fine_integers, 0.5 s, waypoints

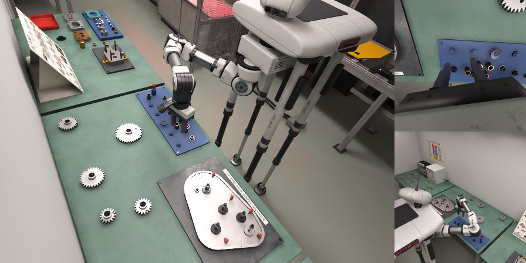R 606 43 89, 0 0 -100, 28 -96 0, 46. Base. Camera 1008 650 832, -44 -53 -72, -84 53 13
60583,4254,8854,31072,4459,11,4585,0,0,0

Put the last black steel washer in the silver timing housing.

61155,-6572,6456,30836,5547,-65,4585,-5,-16,-1
